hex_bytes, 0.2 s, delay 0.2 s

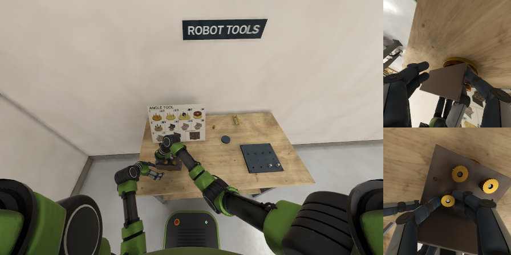R -174 815 346, 0 100 0, 92 0 40, 23, tips 0 -20 145, 12 18 146, -12 22 147. L -208 800 285, 61 77 17, -58 29 76, 70, tips 0 44 145, 12 -42 146, -12 -42 147. Base. Head 0 52. Camera 887, 0 79 62, 100 0 0

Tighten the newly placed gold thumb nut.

7FF8047FC7FF7FF837DC380081280680082580C8007D980080080080080080080072B800800800800800800800800800800800800800800
